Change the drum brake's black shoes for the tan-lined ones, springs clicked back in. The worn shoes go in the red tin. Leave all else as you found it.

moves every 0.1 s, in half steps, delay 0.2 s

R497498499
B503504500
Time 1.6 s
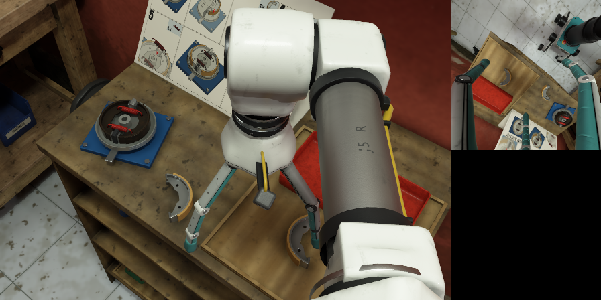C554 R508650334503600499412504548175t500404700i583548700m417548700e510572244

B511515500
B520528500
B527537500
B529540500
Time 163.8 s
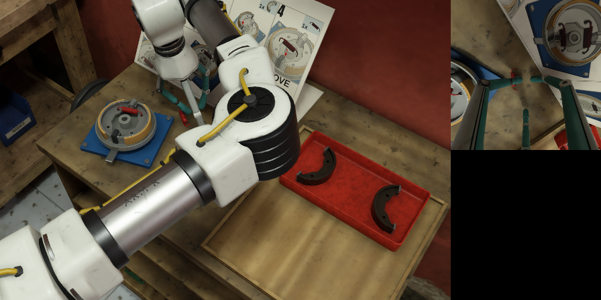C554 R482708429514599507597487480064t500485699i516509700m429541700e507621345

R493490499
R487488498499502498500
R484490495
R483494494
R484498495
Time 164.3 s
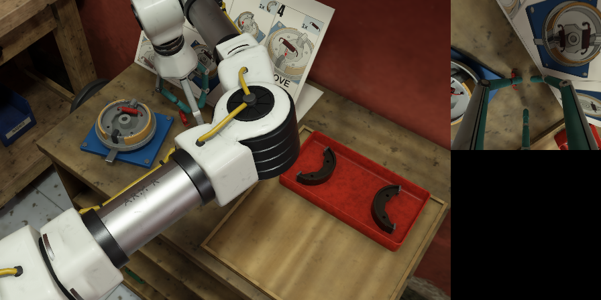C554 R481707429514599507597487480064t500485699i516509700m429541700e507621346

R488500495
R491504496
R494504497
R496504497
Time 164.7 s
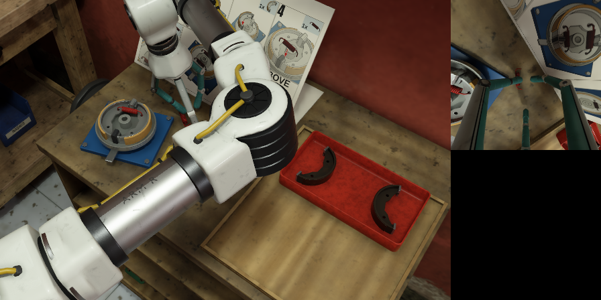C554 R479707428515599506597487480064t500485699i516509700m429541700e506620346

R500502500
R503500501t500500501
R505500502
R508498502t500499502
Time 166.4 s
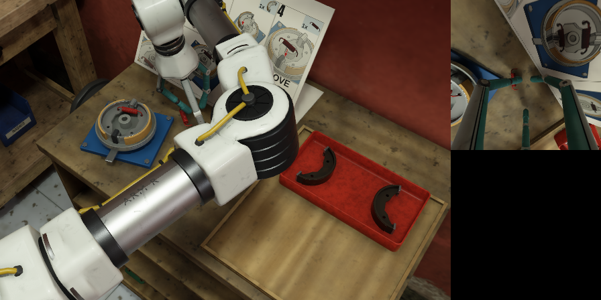C554 R482708429515599506597487480065t500484699i516509700m429541700e507621346

R482492492
R483498494
R485502494
R491504496
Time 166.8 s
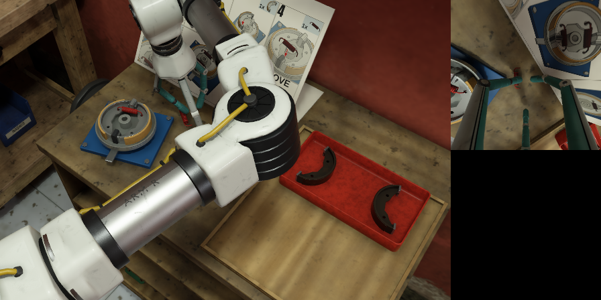C554 R480707428514599507597488480065t500484699i516509700m429541700e507621345

R495504498
hold
R498502501t500501501
R501500502
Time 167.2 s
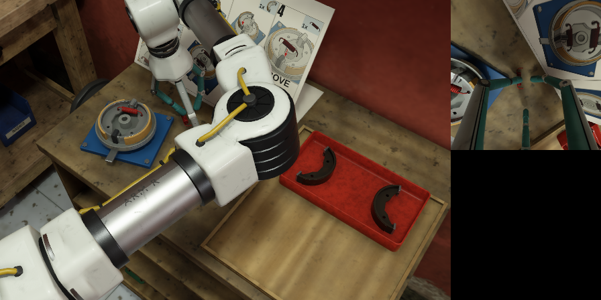C554 R479707428514599507597488481065t500484699i516509700m429541700e507621346

R503500501t500500502
R504502500t500497502
R504502500t500495502
R504502500t500493502
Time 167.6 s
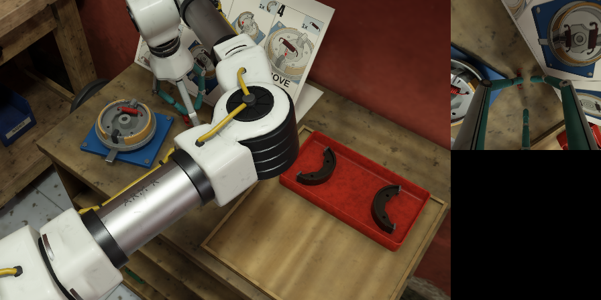C554 R479707428514599507597488480063t500487700i516509700m429541700e507621346

R503502501t500492501
Rt500493500
R500502500t500495499
Rt500496499
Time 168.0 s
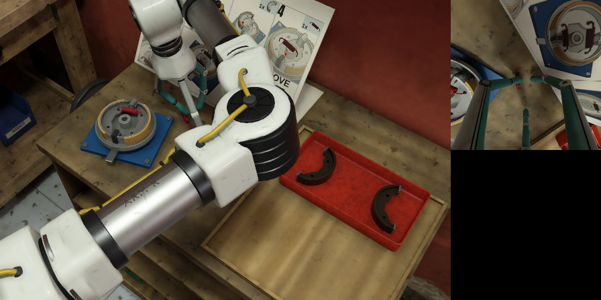C554 R480707429514599507597488481065t500484700i516509700m429541700e507621345

Rt500498500
Rt500500501
Rt500502502
Rt500504502
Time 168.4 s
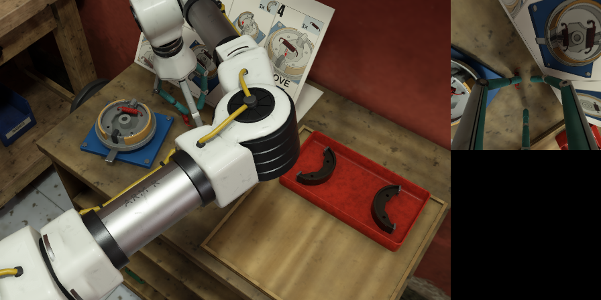C554 R481708429514599507597488481066t500483698i516509700m429541700e507622345

Rt500504502
R497498499
Rt500499500
R497492499t500498499
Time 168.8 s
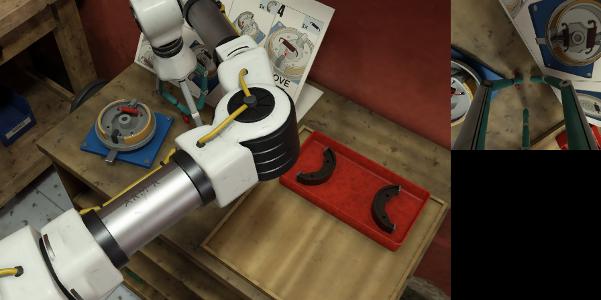C554 R481708429514599507597488481063t500487701i516509700m429541700e507622345

R496486500t500497499
R494482501498500505500
R489486501494500510500
R486492503491500516500
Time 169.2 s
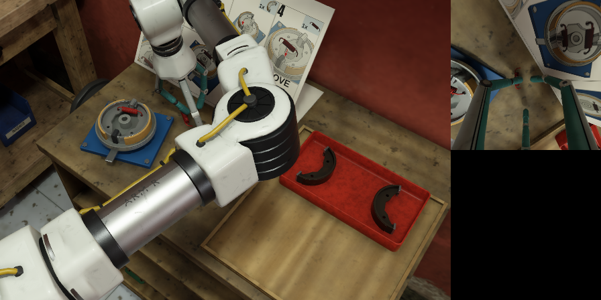C554 R480707429514599507597488481064t500485700i516509700m429541700e507621345

R481498506488500520500
R481500506488502520500
R484500504489502517500
R489500501493502513500
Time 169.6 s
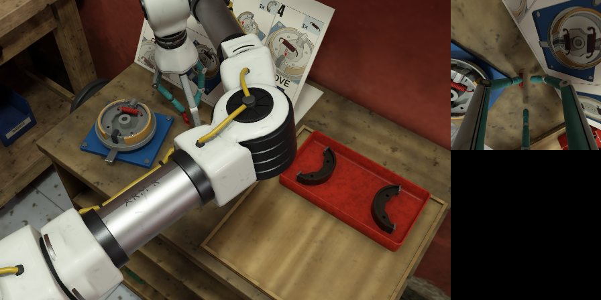C554 R478706429504600501598496481065t500484700i516509700m429541700e507623346

hold
R496498500499500503500
hold
hold
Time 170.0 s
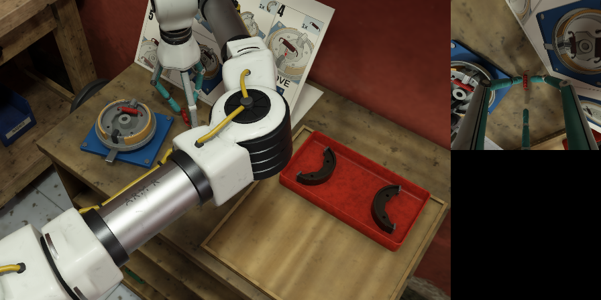C554 R476706429497600497598502480065t500484700i516509700m429541700e506625348

R497498499
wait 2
R496508497
R496518497499500498500e497504504
R496522497
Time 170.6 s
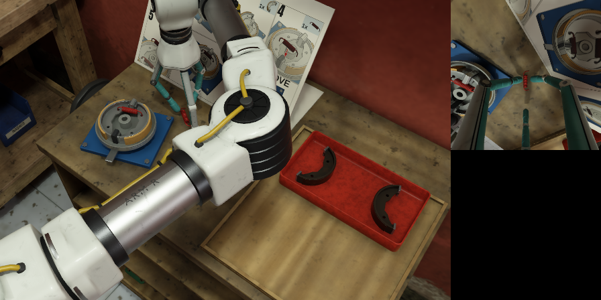C554 R476707430497600497598502480065t500484700i516509700m429541700e506625348

R497518499
R497510499
hold
hold
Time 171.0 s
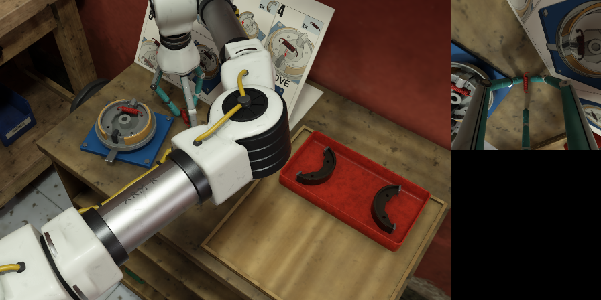C554 R476710429498600497598502480065t500484700i516509700m429541700e505626349

Rt500500499
hold
Ri500499499
Ri499498499
hold
Ri500500501
Ri500501500
hold
R497500499
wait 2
Rt500500501i501500501
hold
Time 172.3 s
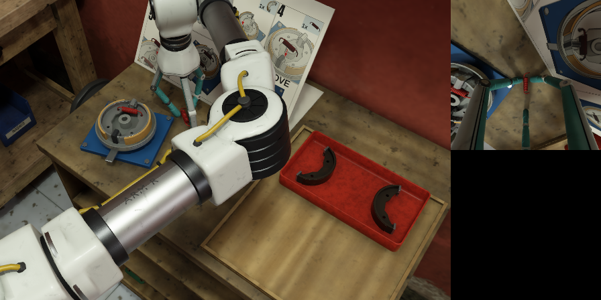C554 R476711429498600497598502480064t500485699i515509699m429541700e505626349

Rt500500502i502500502
Rt500499501
hold
Rt500498500i502500500
Rt500498499i503501499
hold
Rt500500499i500501500
Ri498500500
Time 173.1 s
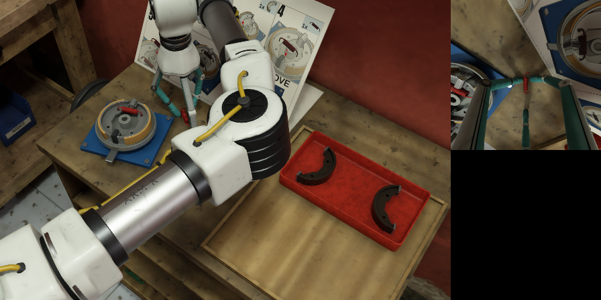C554 R476711429498600497598502480064t500485700i515508700m429541700e505626349

R497498499t500500501i497500501
Ri496500501
hold
Ri498500501
Ri500500501
Ri502500500
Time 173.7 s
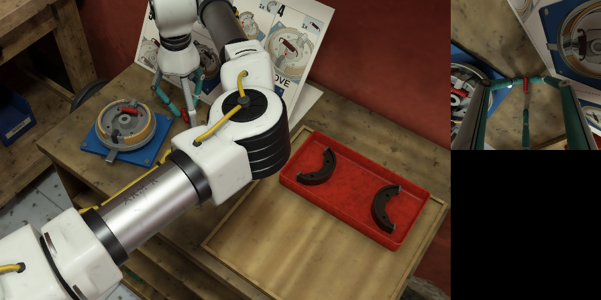C554 R476710429498600497598502480063t500484700i513509700m429541700e505626349

Ri503501499
Ri505501498
R497496499t500500499i505501498
R497492499i501500500
Ri498500501
R497492499i497499501
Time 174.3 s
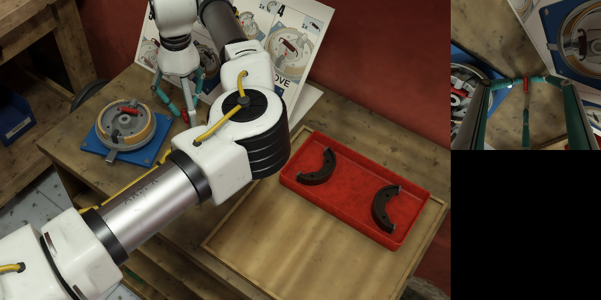C554 R476711429498600497598502480066t500485700i518509698m429541700e505626349

hold
hold
Rt500500501i498499501
hold
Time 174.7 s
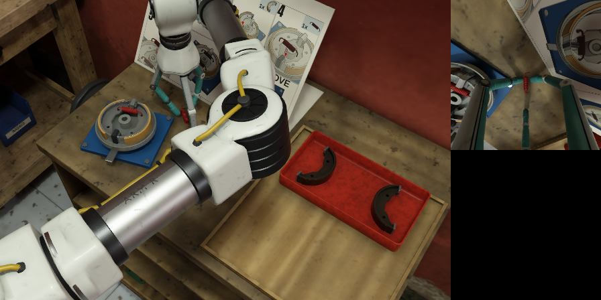C554 R476710429498600497598502480064t500485699i515509699m429541700e505626349

Ri498499500
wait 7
R499500498
hold
R499502498
hold
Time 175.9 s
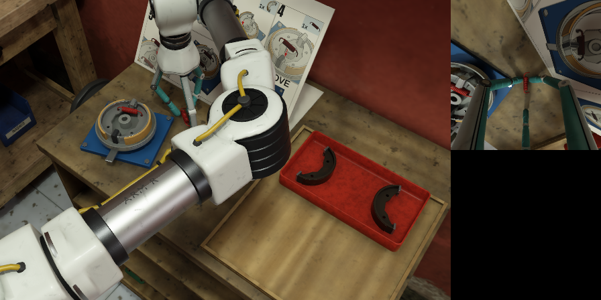C554 R476710429498600497598502480062t500485700i513507699m429541700e505626349

hold
hold
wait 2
Rt500505500i496498500
hold
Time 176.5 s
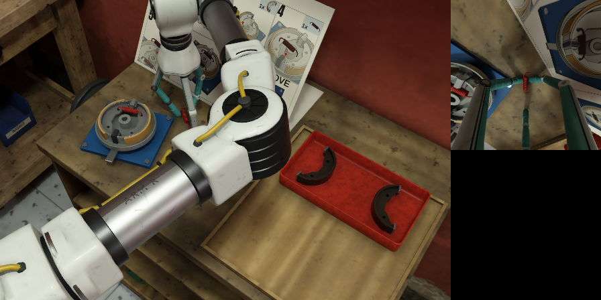C554 R476710429498600497598502480062t500485700i513507699m429541700e505626349

hold
Rt500502499i498498500
Rt500503498i496497499
Ri495496499
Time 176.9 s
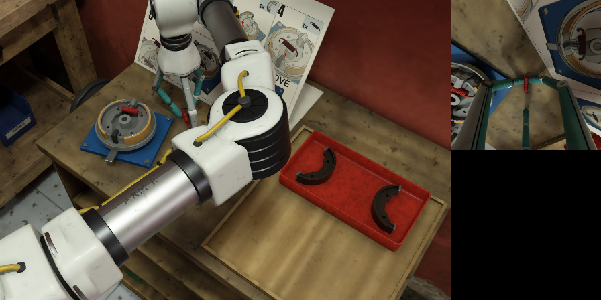C554 R476710429498600497598502480058t500488700i511507700m429541700e505626349

Rt500504498i495495498
Rt500504499i494494498
Ri494493497
hold
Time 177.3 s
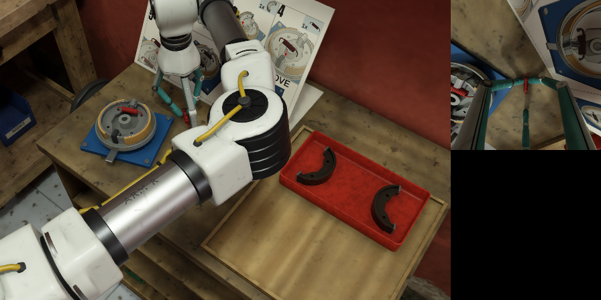C554 R476710429498600497598502480057t500489699i510506700m429541700e505626349

hold
R497484499
R498470496
R499444485504506503500
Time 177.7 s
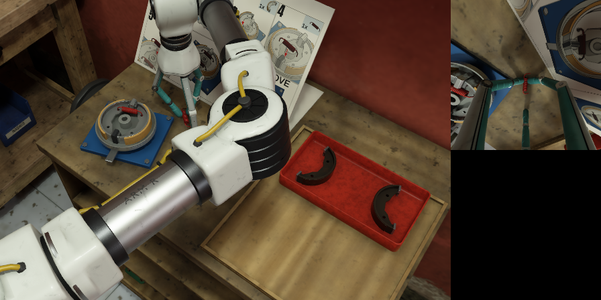C554 R476710429498600497598502480057t500488699i509506700m429541700e505626349

R501430472509516504500
R499434457517530511500
R498452446523544517500
R494470439526554522500
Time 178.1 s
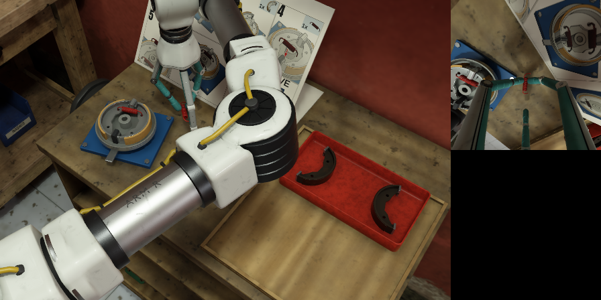C554 R476702427496600500597504475057t500488699i509506700m429541700e507623346

R494482439527558524500
R491486441524558528500
R489490442524556530500
R485492444523556533500e536524380
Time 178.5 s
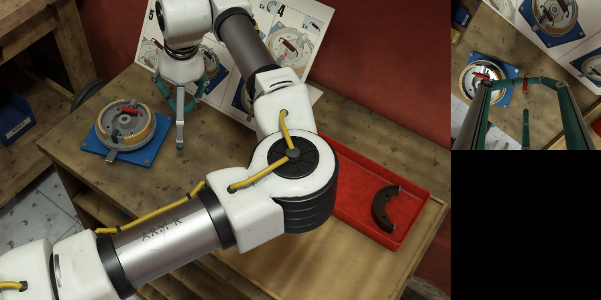C554 R475697419487598518584520449057t500488699i509506700m429541700e517623328

R484496445522556536500e529526379
R477498446519554540500e521526381
R474500448519552542500e515534382
R470504450517550543500
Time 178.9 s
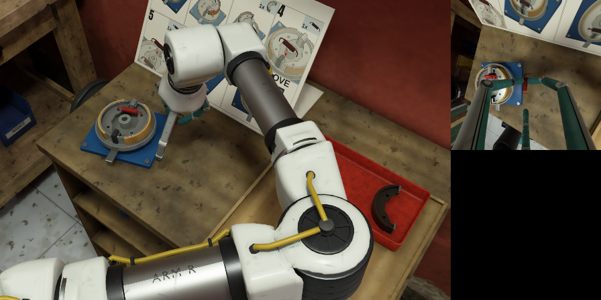C554 R473696410478591537558542430057t500488699i509506699m429541700e524626308

R468508449516550546500
R466510450515548549500
R464512451514546550500
R466520455513540548500
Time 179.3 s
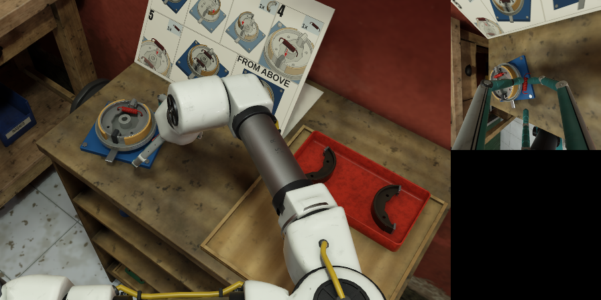C554 R467696403470579553523560423057t500488699i509506699m429541700e526632289

R470530462510534543500
R478540473506522531500
R487542484
R493532495
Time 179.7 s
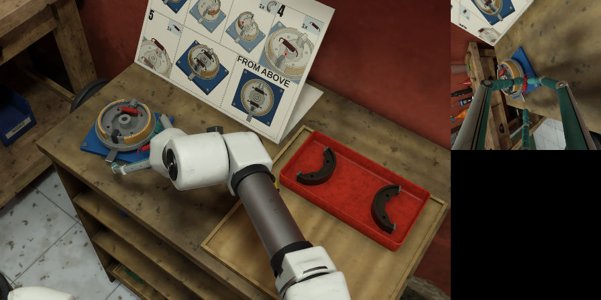C554 R462700397465567566488566426057t500488699i508506699m429541700e524637273

hold
hold
hold
hold
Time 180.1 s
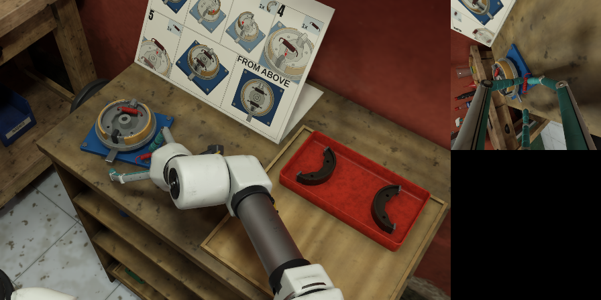C554 R461705396463564567483566427057t500488699i508506699m429541700e524639270

hold
hold
R494498501
hold
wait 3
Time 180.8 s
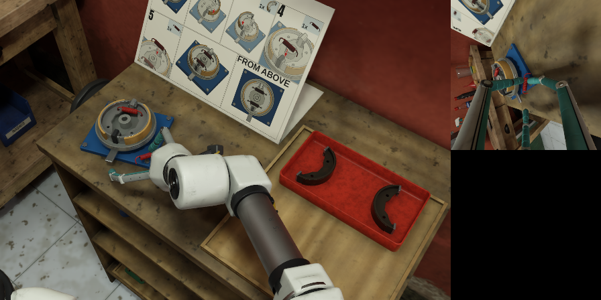C554 R461705396463565567483566427057t500488699i508506699m429541700e524639271

R494498501498500496500
R494498501493498492500
R493498504488494486500
R491500505481492483500
R493502504481492483500
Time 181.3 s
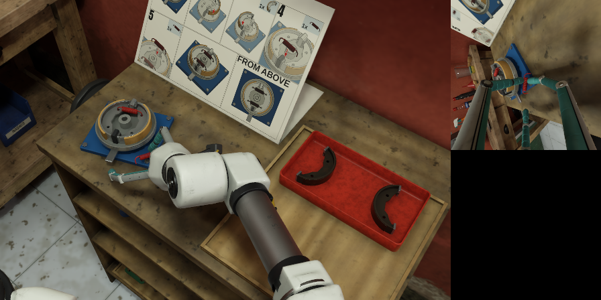C554 R461705396464566566484566426057t500488699i508506699m429541700e524639272

R493502504484494484500e506486545
R496506502490496490500e504488528
R498508501494498494500
R497508499496498497500
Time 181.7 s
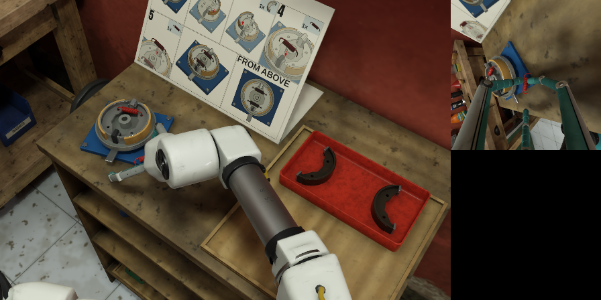C554 R460706396467575558493559420057t500488699i508506699m429541700e525637280

hold
hold
hold
hold
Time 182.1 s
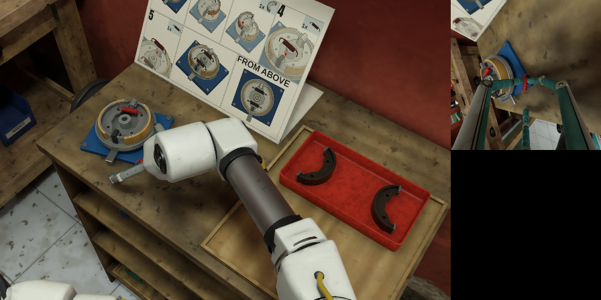C554 R460708396469577555496557418057t500488699i508506699m429541700e526636283

R497500499
R498502496
hold
hold
hold
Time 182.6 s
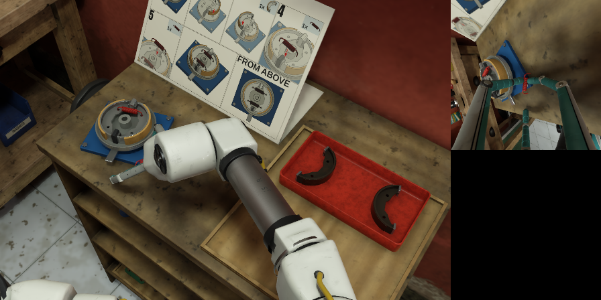C554 R460708396469577555496557418057t500488699i508505699m429541700e526636283

hold
Rt500502500i502501500
Rt500503500i504501501
Rt500505500i505501501
Rt500507499i503500501
Rt500508498i499500500
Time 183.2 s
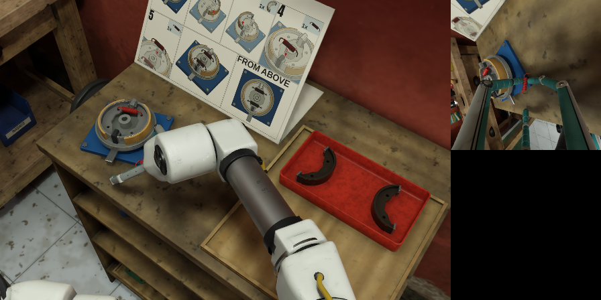C554 R460708396469577555496557418058t500487700i510506700m429541700e526636282

R497498499t500508497i497499499
Rt500507496i497499499
Rt500505497i496498499
Rt500503498i494496498
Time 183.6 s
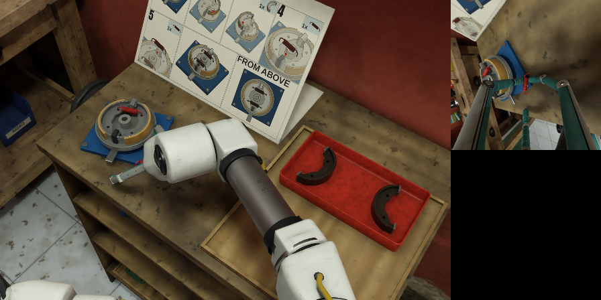C554 R461708396469577556496557418058t500490700i512507700m429541700e526636282

Rt500500499i493494497
Rt500494500i496496498
Rt500495499i498497498
Rt500495498i502500499
